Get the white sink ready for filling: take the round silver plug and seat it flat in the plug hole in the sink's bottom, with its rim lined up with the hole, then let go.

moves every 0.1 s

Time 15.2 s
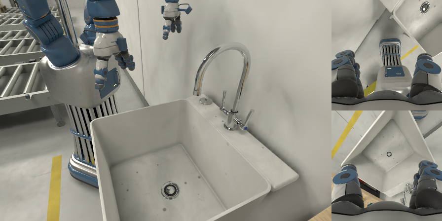C536 R462557375499600498536502593115t500428616i515570617m485570617e397485412 L508547470499600500464500407115t500572616i515429617m485429617e450482521

hold
R500501500 L499501500
R500506500e500506500 L499506500e500506500
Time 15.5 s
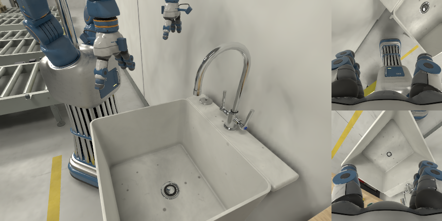C536 R462557375499600498536502593115t500428616i515570617m485570617e397485412 L507547470499600500464500407115t500572616i515429617m485429617e450482521

R499512500e500513500 L500512500e500513500
R499518500e499518500 L500518500e500519500
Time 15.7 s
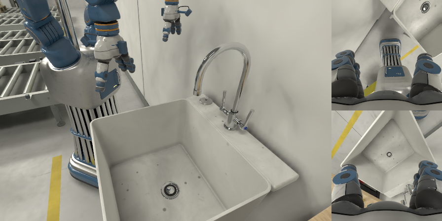C536 R462560375499600498536502593115t500428616i515570617m485570617e397488412 L507550470499600500464500407115t500572616i515429617m485429617e451485521

R500521500e500520500 L500521500e500520500
R500524501e501521499 L499524500e500521500
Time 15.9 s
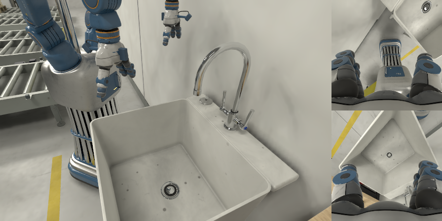C536 R462563375499600498536502593115t500428616i515570617m485570617e397492412 L508554470499600500464500407115t500572616i515429617m485429617e451489521

R500524501e500521500 L499524500e500521500
R499522500e500521500 L500522500e500521500
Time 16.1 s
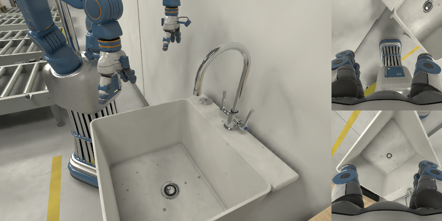C536 R462570375499600498536502593115t500428616i515570617m485570617e397497412 L507561470499600500464500407115t500572616i515429617m485429617e451494521

R499520500e500521500 L500520501e500520500
R500520500e500520500 L500519501e500520500
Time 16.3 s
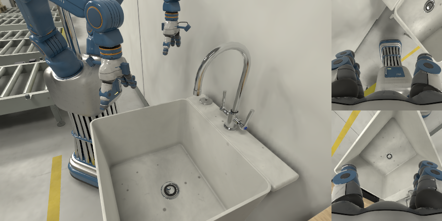C536 R462575375499600498536502593115t500428616i515570617m485570617e397501412 L508565470499600500464500407115t500572616i515429617m485429617e451499521

R500518500e500520500 L499518500e500520500
R500519500e500520500 L499519500e500520500
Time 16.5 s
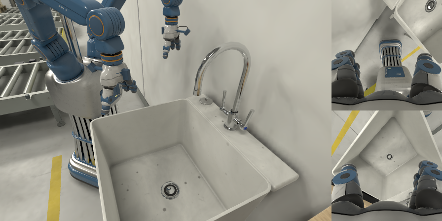C536 R462579375499600498536502593115t500428616i515570617m485570617e397506412 L507569470499600500464500407115t500572616i515429617m485429617e451503521

R499520500e500520500 L500520500e500520500
R499520501e500520500 L500520500e500520500
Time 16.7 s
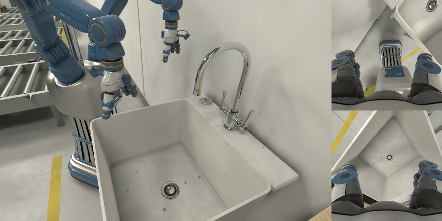C536 R462584375499600498536502593115t500428616i515570617m485570617e397510412 L507574470499600500464500407115t500572616i515429617m485429617e451507521

R500519501e500520500 L500520500e500520500
R500519500e500520500 L499519500e500520500
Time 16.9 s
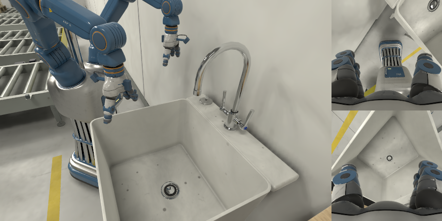C536 R462588375499600498536502593115t500428616i515570617m485570617e397515412 L508578470499600500464500407115t500572616i515429617m485429617e451512521

R500519500e500520500 L499518500e500520500
R499519500e500520500 L500519501e500520500
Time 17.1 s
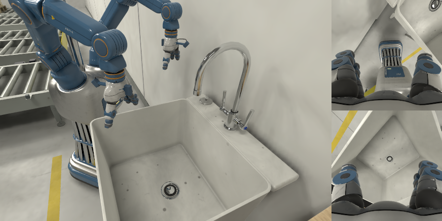C536 R462592375499600498536502593115t500428616i515570617m485570617e397519412 L507583470499600500464500407115t500572616i515429617m485429617e451516521

R499519500e500520500 L500519501e500520500
R500518500e500520501 L499518500e500520500
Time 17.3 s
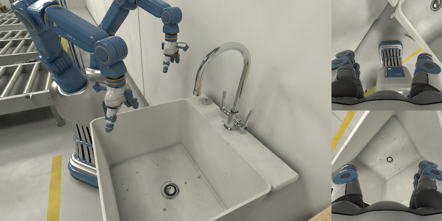C536 R462597375499600498536502593115t500428616i515570617m485570617e397523412 L508587470499600500464500407115t500572616i515429617m485429617e451521521

R500514500e499519501 L499514500e499520500
R500508500e499513501 L500508500e499513500
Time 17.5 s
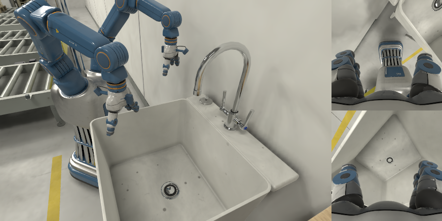C536 R462599375499600498536502593115t500428616i515570617m485570617e397528412 L507590470499600500464500407115t500572616i515429617m485429617e450525521

hold
hold
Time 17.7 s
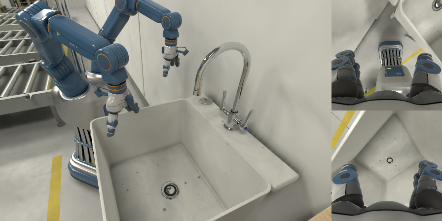C536 R462600375499600498536502593115t500428616i515570617m485570617e397529413 L508591470499600500464500407115t500572616i515429617m485429617e450526521

R499500501
hold
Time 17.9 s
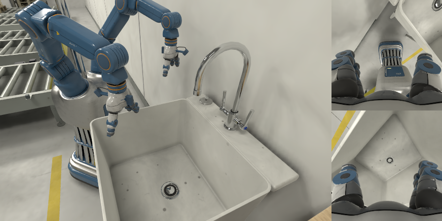C536 R462600375499600498536502593115t500428616i515570617m485570617e397529413 L507591470499600500464500407115t500572616i515429617m485429617e450526521

hold
R508500507500501498500t500503500i500496500m500496500 L498500504
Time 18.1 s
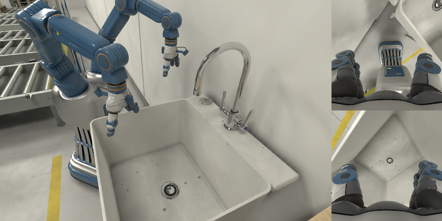C536 R462601375499600498536502593115t500428616i515570617m485570617e397529413 L508591470499600500464500407115t500572616i515429617m485429617e450526521

R517501515500501496500t500510500i500490500m500490500 L495499509
R524502522500502494500t500512500i500489500m500489500 L492499517
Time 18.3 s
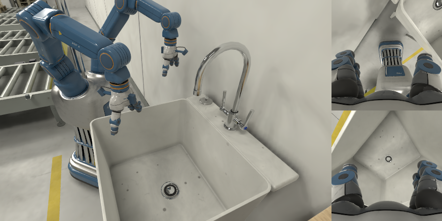C536 R466601378502600498537501593112t500432617i515566618m485566618e398528413 L507591472499600500464500407115t500572616i515429617m485429617e450525523

R528502527500502493500t500511499i500490499m500490499 L488499523
R533502531500502492500t500510499i500490499m500490499 L486499528
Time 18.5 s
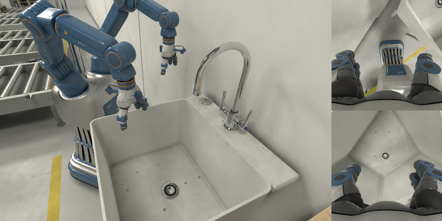C536 R470601382506600498538499593100t500438617i515560618m485560618e400528415 L505591475499600500464500407115t500572616i515429617m485429617e447522527

R536501533501503490500t500511500i500489500m500489500 L486499531
R537502535501503490500t500512500i500488500m500488500 L487501532
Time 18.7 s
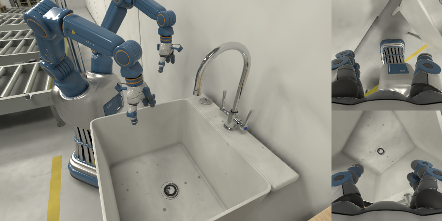C536 R480602391514599499540496592086t500445616i515554617m485554617e402528416 L501591483500600500464500407115t500572616i515429617m485429617e444518533

R537503535500503490500t500512500i500488500m500488500 L487501532
R538503536500503490500t500511500i500488500m500488500 L488500529
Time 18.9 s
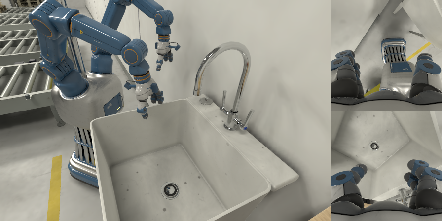C536 R488603398521598498542493591073t500452616i515547618m485547618e405528418 L498591490500600500464500407115t500572616i515429617m485429617e441516538

R539503536500503491500t500512500i500488500m500488500 L489500526
R538504534500503491500t500512500i500488500m500488500 L491500519
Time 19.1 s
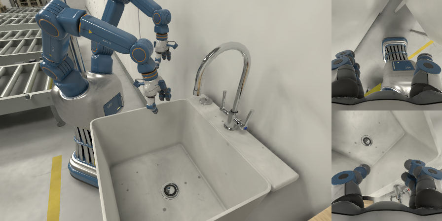C536 R497603407527596498543490590060t500458616i515541618m485541618e409529421 L496591496500600500464500407115t500572616i515429617m485429617e438514543

R537503533500503490500t500512500i500488500m500488500 L494499512
R536502532501503490500t500513500i500488500m500488500 L497499506
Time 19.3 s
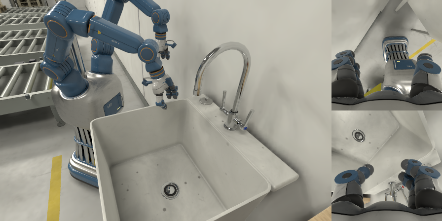C536 R505604414534594497544487589047t500465616i515534618m485534618e413530424 L495591499500600500464500407115t500572616i515429617m485429617e437513545

R537502532501502490500t500503499i500497499m500497499
R537502532500502490500t500510496i500492497m500492497
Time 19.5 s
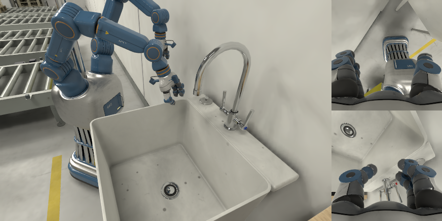C536 R513605421540591497545483588036t500471616i515529618m485529618e417532427 L494591499499600500464500407115t500572616i515429617m485429617e437513545

R538504533500503490500t500504500i500495500m500495500
R539505532500503490500t500506498i500495499m500495499
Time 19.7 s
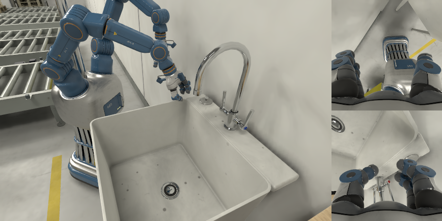C536 R522606428547588496545480587030t500474614i515526616m485526616e422534431 L494591499499600500464500407115t500572616i515429617m485429617e437513545

R541508529500503491500t500511496i500491497m500491497
R542511523500502494500t500500501i500498501m500498501
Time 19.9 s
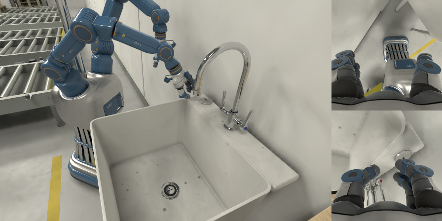C536 R531607435552585495546476586024t500477614i515524616m485524616e428538436 L494591499499600500464500407115t500572616i515429617m485429617e437513545

R541512519500501497500t500503499i500497499m500497499
R536512514t500495503i500502502m500502502
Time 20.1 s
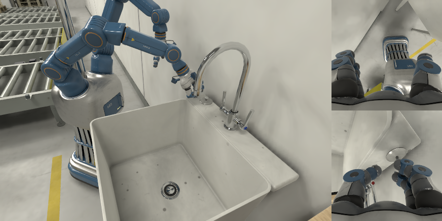C536 R540610439554584495546475585021t500478614i515522616m485522616e435545440 L494591499499600500464500407115t500572616i515429617m485429617e437513545

R530510510i500502501m500502501
R522507506
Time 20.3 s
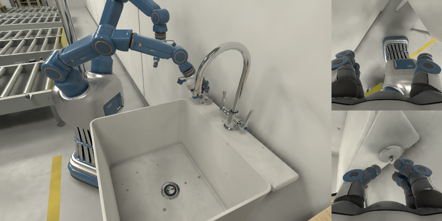C536 R545612441554584495546475585022t500478615i515522616m485522616e441553443 L494591499499600500464500407115t500572616i515429617m485429617e437513545

R514505504
R507502502
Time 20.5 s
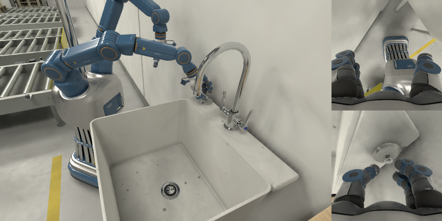C536 R550614442554584495546475585026t500475616i515523617m485523617e443558445 L494591499499600500464500407115t500572616i515429617m485429617e437513545

hold
hold
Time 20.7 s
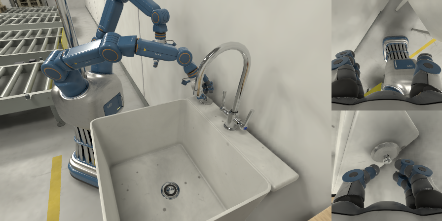C536 R551614442554584495546475585026t500475616i515524617m485524617e444559446 L494591499499600500464500407115t500572616i515429617m485429617e437513545

hold
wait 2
R500501500500499500500
